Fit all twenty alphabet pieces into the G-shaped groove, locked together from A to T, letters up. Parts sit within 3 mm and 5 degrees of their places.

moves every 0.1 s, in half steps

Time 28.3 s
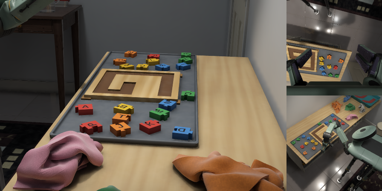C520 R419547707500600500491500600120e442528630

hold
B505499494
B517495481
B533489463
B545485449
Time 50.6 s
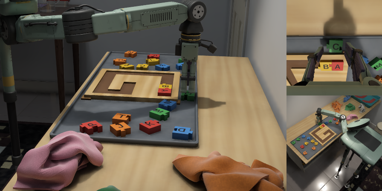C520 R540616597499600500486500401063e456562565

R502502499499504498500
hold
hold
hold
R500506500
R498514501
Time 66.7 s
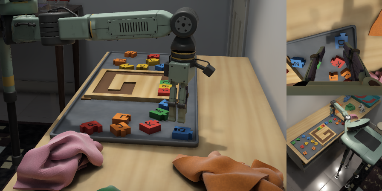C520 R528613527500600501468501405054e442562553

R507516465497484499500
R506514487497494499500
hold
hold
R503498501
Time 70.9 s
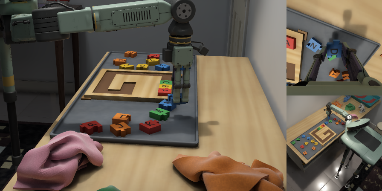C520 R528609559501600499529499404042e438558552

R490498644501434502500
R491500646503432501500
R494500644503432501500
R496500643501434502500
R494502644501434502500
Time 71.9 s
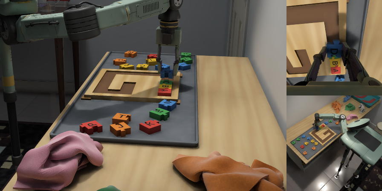C520 R524611628500600499599500484042e458560566

R499512533503482501500
R498510513
R499504503500498500500
hold
hold
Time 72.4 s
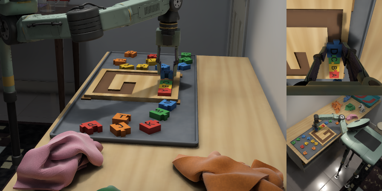C520 R524613631500600500599500490042e460561568

R501502497
R501504497
R501508497
R499510498
hold
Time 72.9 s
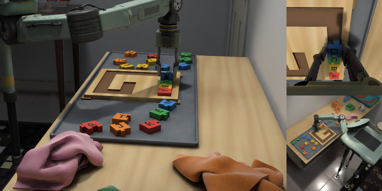C520 R524615630500600500599500489042e459562568

R500502500
hold
hold
R500506500
R502512499500498500500
R503514501
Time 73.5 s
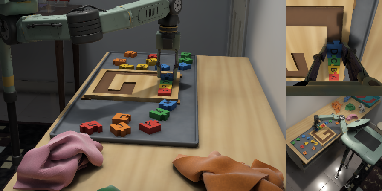C520 R524616630500600500600500490042e459563567

R501512502
R498512501
R499514498
hold
hold
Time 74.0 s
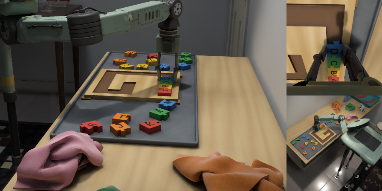C520 R524619630500600500600500490042e460564567

hold
R500500500500500500514
R500500500500500500512
hold
hold
hold
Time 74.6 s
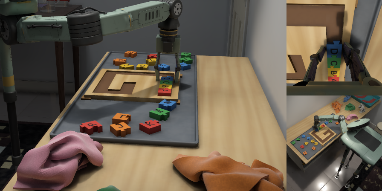C520 R524619630500600500600500490054e460564567

hold
hold
R500496500
R498488501
R499480505
R495474515500502500500
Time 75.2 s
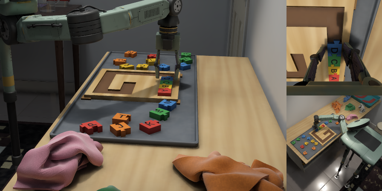C520 R524616631500600500600500490054e460563567

R486470542500504500500
R474470572500506500500
R464476599500506500500
R460484611500508500500
R459490617500510500500
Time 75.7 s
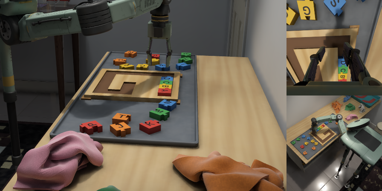C520 R516610653501600500599499484054e466558576

R457496622501510502500
R459500621501510502500
R462500622500510500500
R461498620502508499500
R457496625502508499500
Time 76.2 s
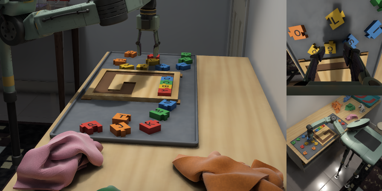C520 R505610685500600500597500475054e476554597

R456498623502510499500e529498597
R458500619500510500500
R457504618501510502500
R455508621503510501500
R459514614502508499500
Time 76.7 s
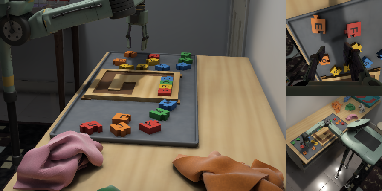C520 R494611717500600500594500467054e482554624

R464518606502508499500
R472520580502506499500
R482520555502504499500
R492516529
R497512511
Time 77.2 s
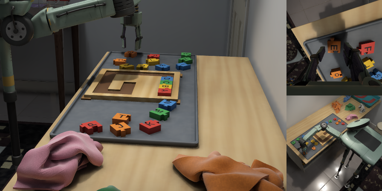C520 R489615733500600500593500463054e481556643

hold
hold
hold
R500508500
R500518500500502500500
R500522500
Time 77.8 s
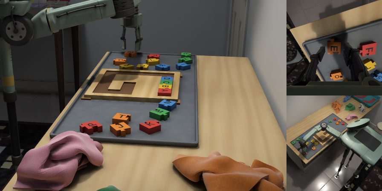C520 R489617733500600500593500463054e482557643

R500520500
R500516500
R500512500500500500479
R498506501
R498504501
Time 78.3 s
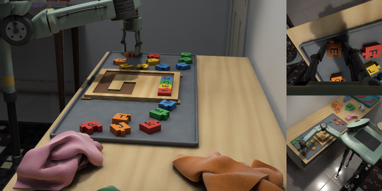C520 R489621733500600500593500462051e482559643

hold
hold
hold
hold
hold
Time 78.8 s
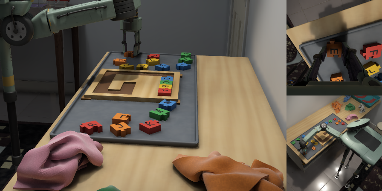C520 R489621733500600500593500462042e482559643

R500498500
R500488500
R500472500
R502456499
R502448496
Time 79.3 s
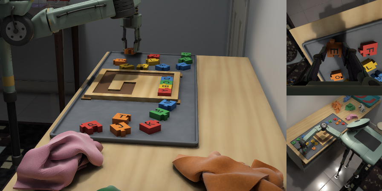C520 R489616733500600500593500462042e481556643

R505452490
R506464487
R504482491
R502494496
hold
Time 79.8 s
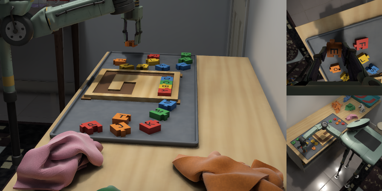C520 R490608731500600500593500462042e481552641

hold
hold
hold
R498500501
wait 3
R503500493500498500500
R506500482
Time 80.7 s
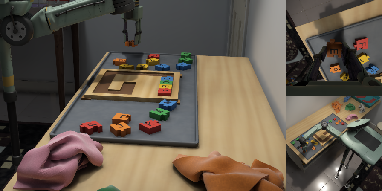C520 R490608731500600500593500463042e481552641

R516498457500496500500
R528498431500494500500
R539500406501492502500
R544502391499490503500
R547500382498490501500
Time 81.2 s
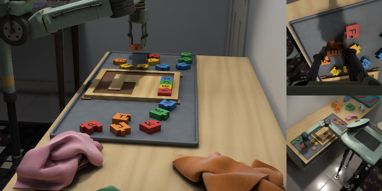C520 R497608711500600501595500468042e481553622

R546500380498490501500
R548500379500488500500
R552502374500488500500
R551502377498488501500e473514409
R548504379498490501500e471518417
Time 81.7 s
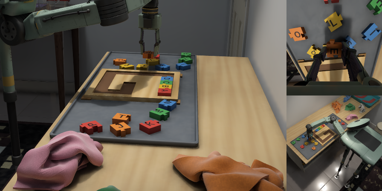C520 R510609680500600501598500478042e476555596

R547502382497490499500
R546504380497490499500
R545506386500490500500
R544512391500490500500
R535514415500492500500
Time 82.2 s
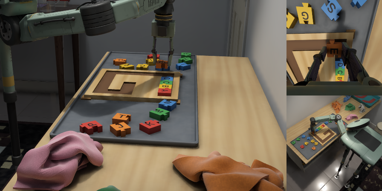C520 R522610650500600501599500487042e467559578

R524514439497494499500
R512512469
R506508487
R502504499
hold
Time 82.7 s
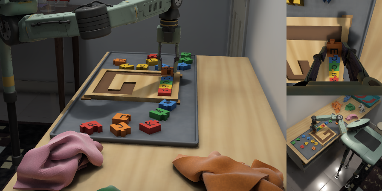C520 R525613641500600500600500490042e465560574

hold
R501502502
R501506502
R500510500
R500510500
R500506500
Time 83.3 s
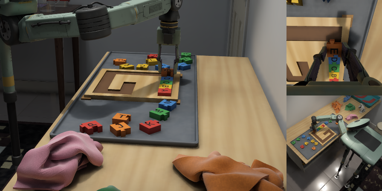C520 R525614641500600500600500490042e465561574

R500504500
hold
hold
R502500499
R502496499
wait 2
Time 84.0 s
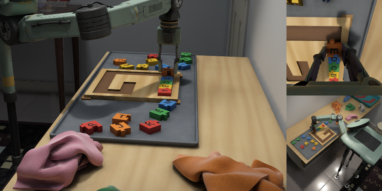C520 R525614641500600500600500490042e465561574

R500504500
R500508500
hold
hold
hold
R500506500
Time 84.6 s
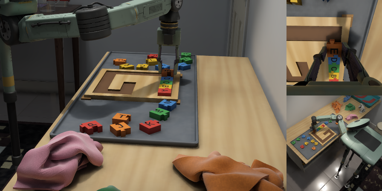C520 R525615641500600500600500490042e465561574

R500512500
R500516500
R500514500
R500512500
R500512500
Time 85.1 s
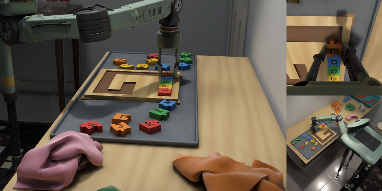C520 R525618641500600500600500490042e465563574

hold
hold
hold
R500502500500500500515
R500502500500500500512
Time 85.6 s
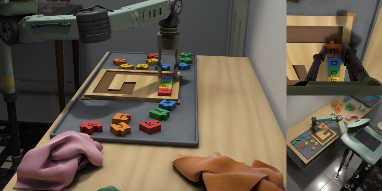C520 R525619641500600500600500490045e465563574

hold
hold
hold
hold
R502496499
R502490499
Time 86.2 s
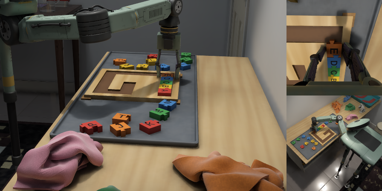C520 R525619641500600500600500490054e465563574

R499484503
R499476510
R496470528500500500509
R492468556
R487472586500502500500
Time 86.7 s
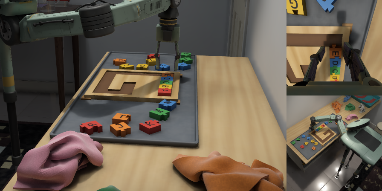C520 R524612649500600500599500490054e467560578

R484480608
R484490620
R485498624500502500500
R483500625
R481498626500502500500
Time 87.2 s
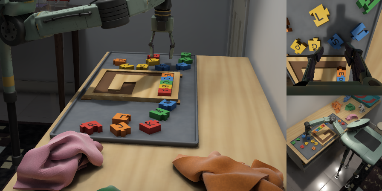C520 R520610681500600499599500488064e477557599

R479500627502502499500
R479504627502502499500
R481510626502502499500
R481516622
R484520604502502499500
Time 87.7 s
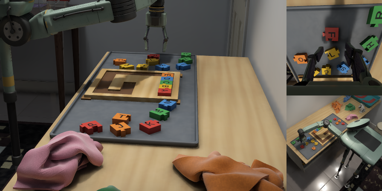C520 R515612714500600500599500487063e483557627

R488522576
R495518545
R498514520
R499508505
hold
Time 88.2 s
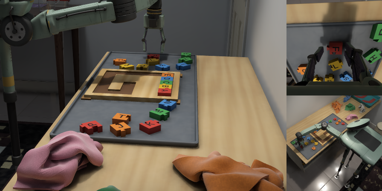C520 R514616722500600500599500486064e483560637

hold
hold
R501510497
R502518496
R503524498
R502522499
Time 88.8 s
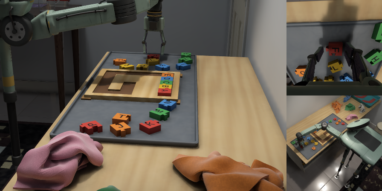C520 R514619722500600500599500486063e483561637

R498516501
R498510501500500500479
R500506500
R500504500
hold
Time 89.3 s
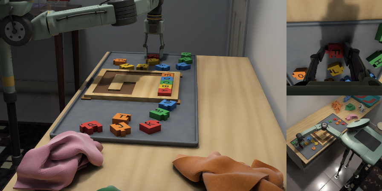C520 R514621722500600500599500486052e483562637

hold
hold
hold
hold
R500498500
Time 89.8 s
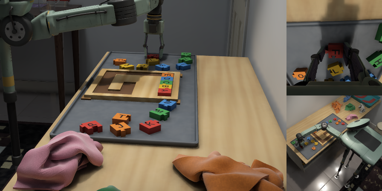C520 R514621722500600500599500486051e483562637

R500488500
R501474502
R501456497
R502446492
R503450486
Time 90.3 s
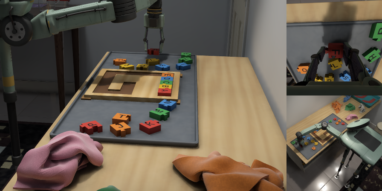C520 R514613721500600500599500486051e483558636

R504462484
R503480489
R500494496
hold
R500500500
hold
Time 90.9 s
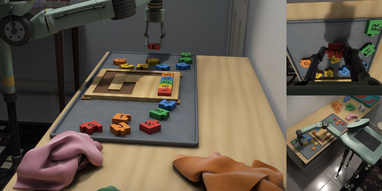C520 R515608719500600500599500486051e482556635

R501500495
R502500485
R507500458e504506460
R514500431
R518502402
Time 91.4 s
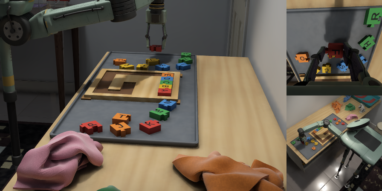C520 R516608708501600500599499486051e483557627

R520502383498498501500
R520500375498496501500
R521500377
R522502379
R521504377499498503500
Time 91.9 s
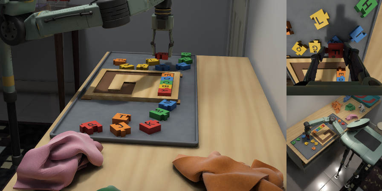C520 R522609676501600500599499488051e478557600

R520508380
R518512391500498500500
R515516413
R512516439
R505514469498498501500
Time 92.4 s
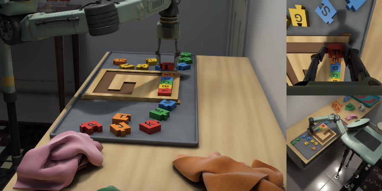C520 R525612653500600501599500489051e470559583

R500510488
hold
R501502502
hold
hold
R500502500
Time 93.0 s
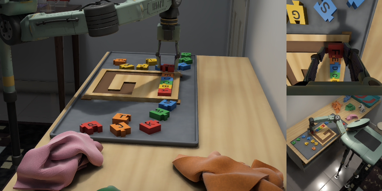C520 R525613653500600500599500490051e470560582

R500504500
R500508500
R500510500
R500508500
hold
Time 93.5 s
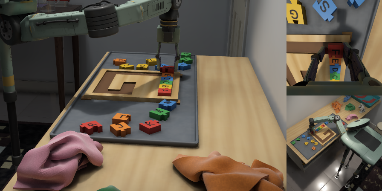C520 R525615653500600500599500490051e470561582

hold
hold
R500506500
R500512500
R499514498
R499512498
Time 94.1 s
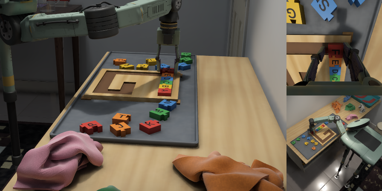C520 R525617653500600500599500490051e470562582

R500512500
R500512500
R500508500
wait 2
R500502500500500500514
R500502500500500500512
hold
